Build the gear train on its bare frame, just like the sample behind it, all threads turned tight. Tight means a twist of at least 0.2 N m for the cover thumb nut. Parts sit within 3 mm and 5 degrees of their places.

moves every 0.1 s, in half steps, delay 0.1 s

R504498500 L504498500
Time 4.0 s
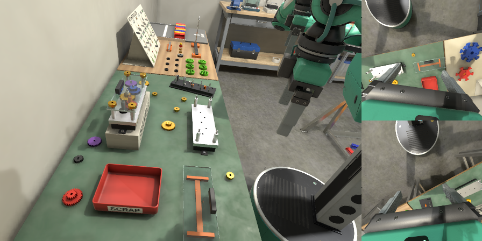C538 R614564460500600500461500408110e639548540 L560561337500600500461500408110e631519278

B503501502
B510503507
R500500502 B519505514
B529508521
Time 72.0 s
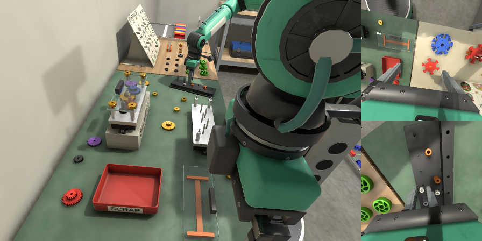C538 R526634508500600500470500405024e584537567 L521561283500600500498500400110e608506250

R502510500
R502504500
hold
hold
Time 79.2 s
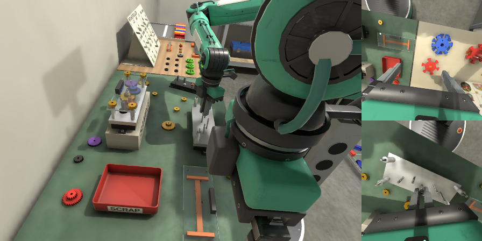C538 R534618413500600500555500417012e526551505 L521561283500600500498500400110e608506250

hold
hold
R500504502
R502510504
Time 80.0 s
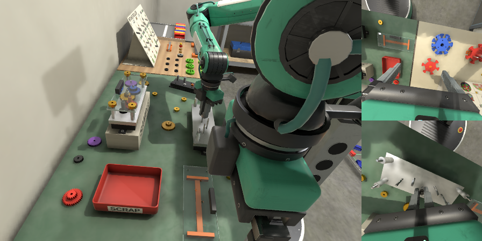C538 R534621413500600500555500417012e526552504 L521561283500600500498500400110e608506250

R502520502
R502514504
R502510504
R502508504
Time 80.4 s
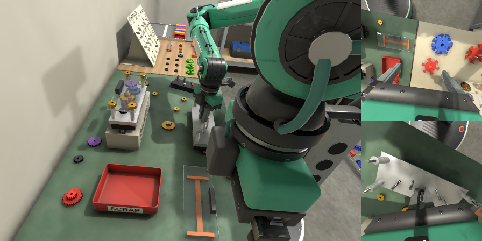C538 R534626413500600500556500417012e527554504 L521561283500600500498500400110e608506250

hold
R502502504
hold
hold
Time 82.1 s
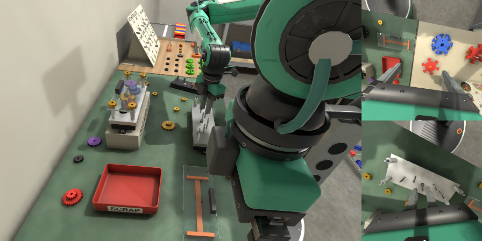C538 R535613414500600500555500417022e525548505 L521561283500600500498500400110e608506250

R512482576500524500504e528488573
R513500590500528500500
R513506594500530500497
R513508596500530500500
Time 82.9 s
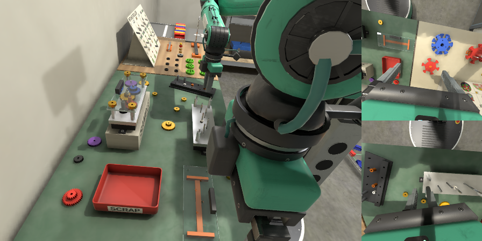C538 R538609445500600500523500403023e544543540 L521561283500600500498500400110e608506250

R515500592502530500500e584480574
R515500594500530500505e592476571
R517502600500530500500
R521504599500530500497
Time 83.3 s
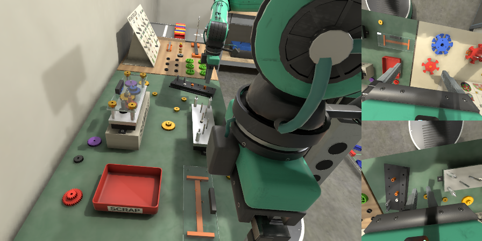C538 R541610467500600500498500400028e563538557 L521561283500600500498500400110e608506250

R523506595500530500500
R523514587500530500500
R516524574502526500500
R507544550502516500500
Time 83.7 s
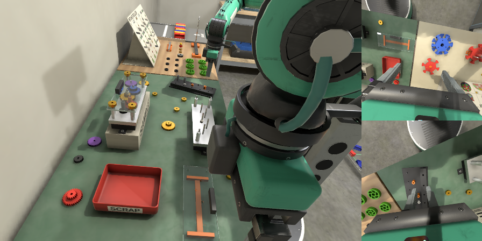C538 R545611487500600499476499403025e585533568 L521561283500600500498500400110e608506250

R499558524
R496558506
R498550500
R502538502e486508494
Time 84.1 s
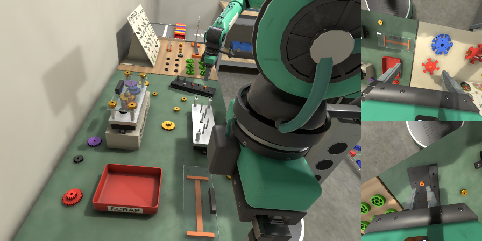C538 R545622494500600500469500405025e589535569 L521561283500600500498500400110e608506250

R504524502
R504512502
hold
hold
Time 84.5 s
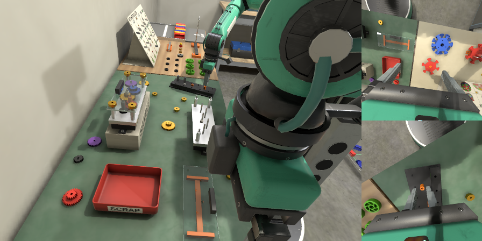C538 R546629494500600500469500405025e587536568 L521561283500600500498500400110e608505250

hold
R500504500500500500503
R500510498500500500496
R502518496
R502520498
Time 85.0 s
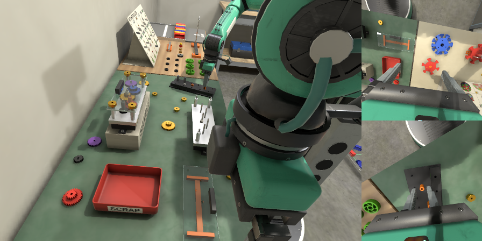C538 R545630494500600500469500405028e587537568 L521561283500600500498500400110e608506250

R502518500
R500514500
R500512498
R502508498
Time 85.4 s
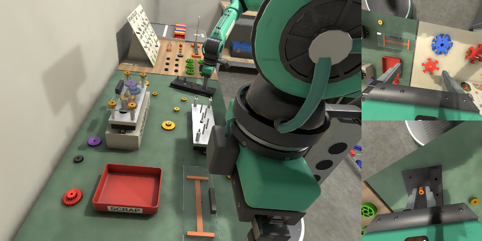C538 R545634494500600500469500405021e585539567 L521561283500600500498500400110e608505250

R502504500
hold
hold
R502498500500500502479
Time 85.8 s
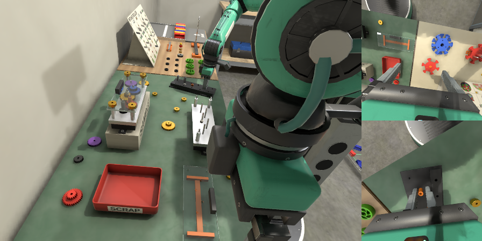C538 R545635493500600500469500405021e585539567 L521561283500600500498500400110e608505250

hold
hold
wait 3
R502496500
R502494500
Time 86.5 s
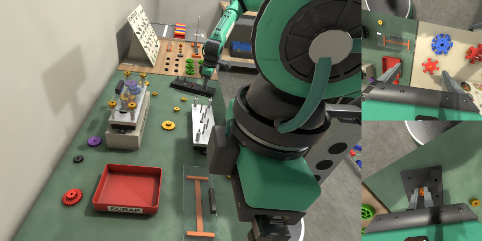C538 R545635493499600500469500405012e585539567 L521561283500600500498500400110e608505250

R502488500
R502484500
R502480502
R500476502
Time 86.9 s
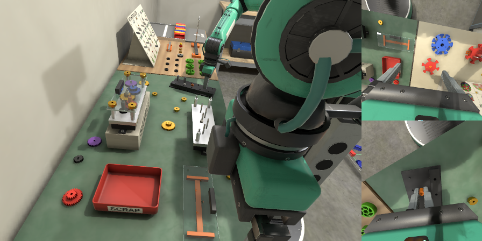C538 R545632493499600500469500405012e586539567 L521561283500600500498500400110e608505250

R500470502
R502464502
R504450502
R506436504
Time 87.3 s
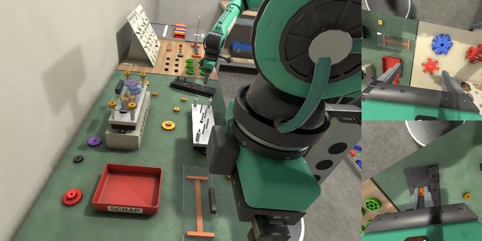C538 R545626494499600500469500405012e588536568 L521561283500600500498500400110e608505250

R506420502
R504412496500498498500
R499426476500492498500
R495450456500484500500e454496489
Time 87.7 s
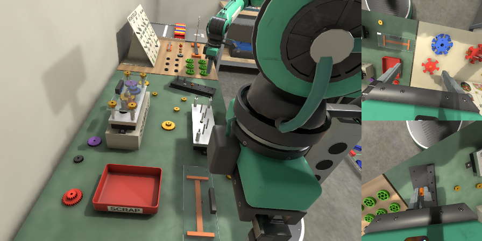C538 R546609493500600500470500405012e592531570 L521561283500600500498500400110e608505250

R488474434500476500500
R486490418500470500500
R487498408500468500500
R491502406500468500500
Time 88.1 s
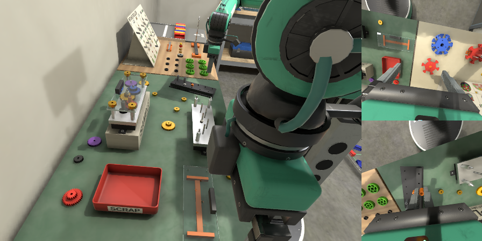C538 R543604478500600500489500401012e577532565 L521561283500600500498500400110e608506250

R491502406498468500500
R491500408498468500500e404520429
R491498408500468500500e406514421
R493496408500468500500e412514417
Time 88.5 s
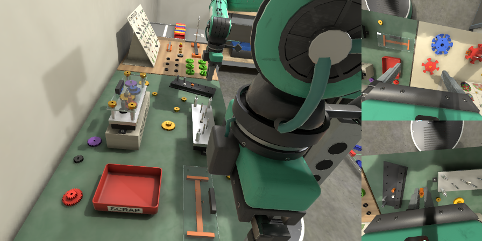C538 R541604458500600500512500401012e555538552 L521561283500600500498500400110e608506250

R495496408498468500500e420514416
R495496412498466500500
R491496412500466500500
R489498412500468500500
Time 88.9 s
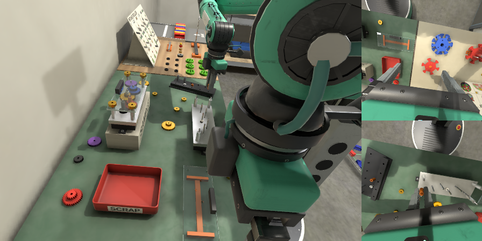C538 R540604438500600500536500407012e538541533 L521561283500600500498500400110e608506250

R492502418498472500500
R494506430498474502500
R497516456498484502500
R499526480498492500500
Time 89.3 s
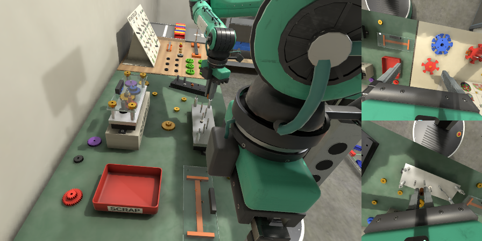C538 R538605422500600500554500416012e528543515 L521561283500600500498500400110e608506250

R500530494
R500524500e500506494
R500512502e500500496
R502502502
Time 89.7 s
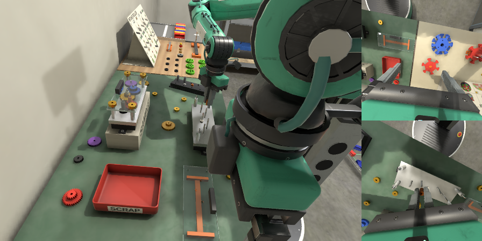C538 R537611420500600500556500417012e527546512 L521561283500600500498500400110e608506250

hold
hold
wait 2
R500502502
R500506502
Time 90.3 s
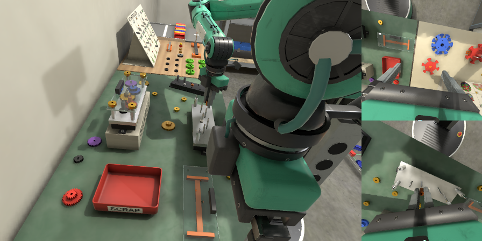C538 R537611420500600500556500417012e527546512 L521561283500600500498500400110e608506250

R502508504
R502506504
R502506504
R504506502
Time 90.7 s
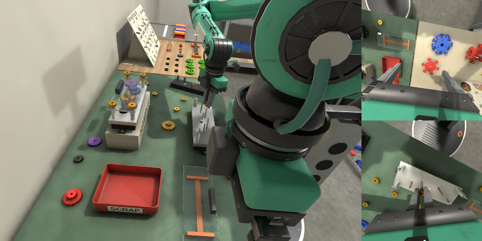C538 R537612420500600500556500417012e528547513 L521561283500600500498500400110e608506250

R504504502
hold
R502504502
R502508502
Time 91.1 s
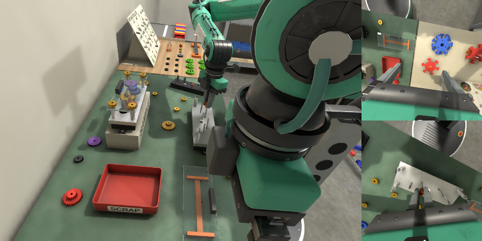C538 R537613420500600500556500417012e528547513 L521561283500600500498500400110e608506250

R502512502
R502512502
R500512500
R500512500
